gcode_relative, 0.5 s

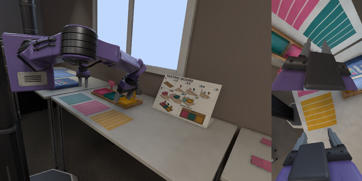R 446 -263 186, -9 46 -89, 98 21 1, 74. L 357 275 119, 0 0 -100, -77 64 1, 40. Base. Camera 87 -960 473, 51 81 -29, 85 -51 8

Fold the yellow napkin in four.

T1 G91 G1 X-16.7 Y6.3 Z-37.0 A-8.2 B-1.6 C1.3 S60.9
T2 G91 G1 X9.8 Y-95.9 Z-15.9 A-0.2 B-0.2 C16.8 S40.5
